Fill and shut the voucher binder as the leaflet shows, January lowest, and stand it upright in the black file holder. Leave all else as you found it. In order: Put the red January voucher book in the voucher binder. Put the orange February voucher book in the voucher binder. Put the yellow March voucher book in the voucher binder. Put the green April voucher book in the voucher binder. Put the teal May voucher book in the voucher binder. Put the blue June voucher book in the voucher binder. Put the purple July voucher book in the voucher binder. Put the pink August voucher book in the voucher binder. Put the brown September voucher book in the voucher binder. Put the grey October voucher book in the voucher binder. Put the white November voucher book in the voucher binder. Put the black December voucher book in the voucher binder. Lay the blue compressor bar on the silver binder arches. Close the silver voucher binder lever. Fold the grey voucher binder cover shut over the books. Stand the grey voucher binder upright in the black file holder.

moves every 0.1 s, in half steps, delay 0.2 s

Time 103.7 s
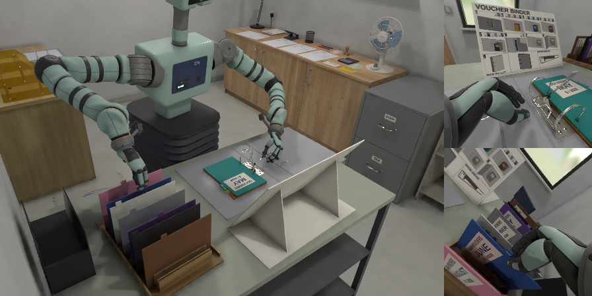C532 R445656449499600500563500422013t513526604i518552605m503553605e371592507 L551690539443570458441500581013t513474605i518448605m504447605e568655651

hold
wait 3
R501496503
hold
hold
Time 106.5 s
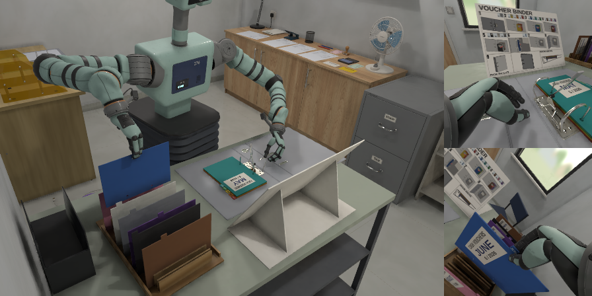C532 R445623448500600500564500423000t513534604i518544605m504544605e370590508 L553690541443571458440500580013t513474605i518448605m504447605e569653652

R524462524520522510500 L501500503
R531494529525530512500
R532508531527532515500
R530510531527532515500 L499498502
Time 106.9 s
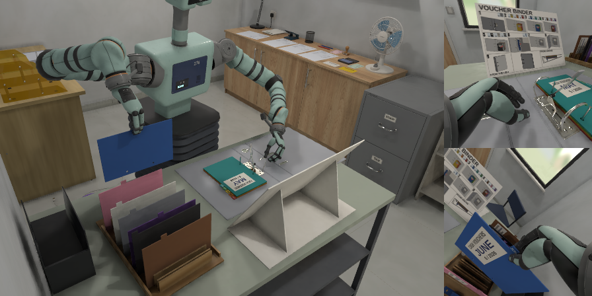C532 R447611452497599509555510417000t513534604i518544605m504544605e376586504 L554690541443571458440500580013t513474605i518448605m504447605e569653652

R530510533525532512500
R531512535526532510500
R534516538527532507500e541478484
R538522539527534502500
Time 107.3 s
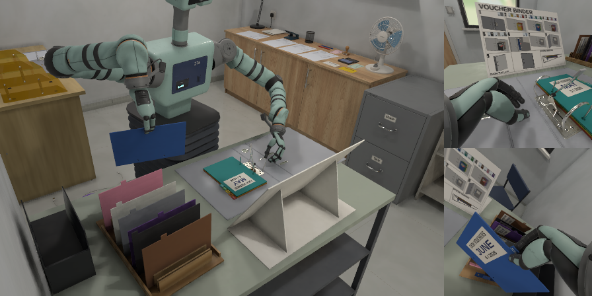C532 R454614459491595531531532411000t513534604i518544605m504544605e385582498 L554691541443571458440500580013t513474605i518448605m504447605e569653652

R539526542526534498500
R540528544527534496500
R540528544527534496500
R539528544527534496500
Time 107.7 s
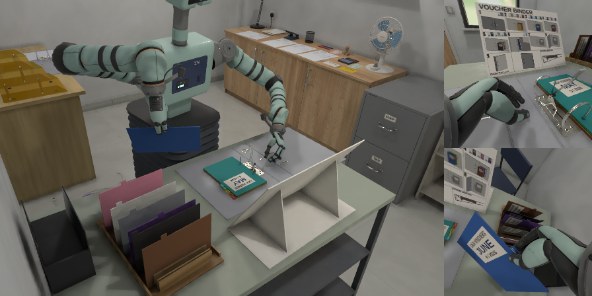C532 R464620469502585553505553416000t513534604i518544605m504544605e394578495 L554691541443571458440500580013t513474605i518448605m504447605e569653652

R538528546527536496500
R540528546527536496500
R540530546525534495500
R540534546525534493500
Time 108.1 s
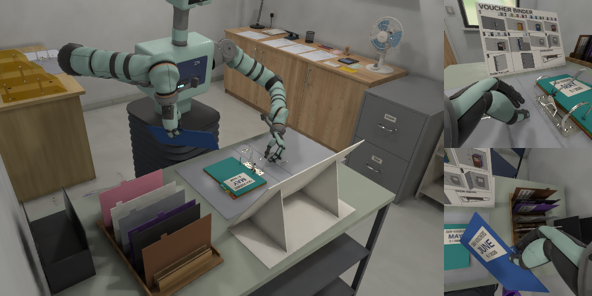C532 R473626478518574565487567427000t513534604i518544605m504544605e397578493 L554691541443571458440500580013t513474605i518448605m504447605e569653652

R539540544526534490500
R539548544526532485500
R539554544523532480500
R537556541524532478500e502518492
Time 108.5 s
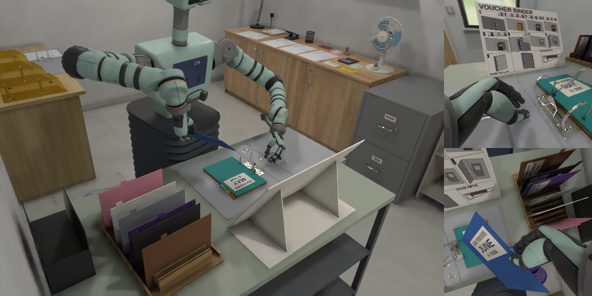C532 R484635489542556571473583451000t513534604i518544605m504544605e400581491 L554691541443571458440500580013t513474605i518448605m504447605e569653652

R537558541524532478500
R539560542521530479500
R537562541519528481500
R533562536516524482500 L499498502
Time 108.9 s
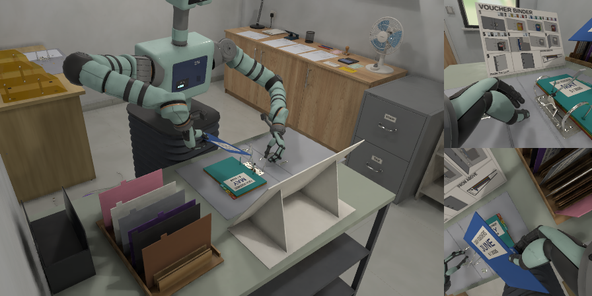C532 R492647497563538568475592471000t513534604i518544604m504544605e401584490 L554691541443571458440500580013t513474605i518448605m504447605e569653652

R525560527511516487500
R519556521504508493500
R513548512501504496500
R510538509
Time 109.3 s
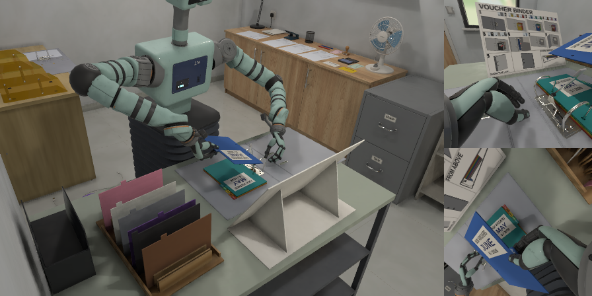C532 R501662505578521559483598487000t513534604i518544604m504544605e408593485 L554691541443571458440500580013t513474605i518448605m504447605e569653652

R505520506
hold
R499498502
hold
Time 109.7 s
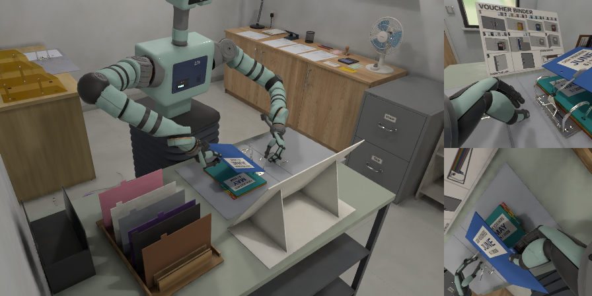C532 R503669507579520558484598488000t513534604i518544604m504544605e411596484 L554691541443571458440500580013t513474605i518448605m504447605e569653652

hold
hold
hold
R497496501
L497496501
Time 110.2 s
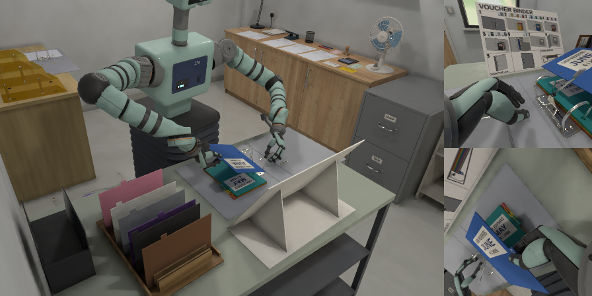C532 R503670507579520558484598488000t513534604i518544604m504544605e411596484 L554691541443571458440500580013t513474605i518448605m504447605e569653652

R497498501
hold
hold
hold
R506514508501500498500
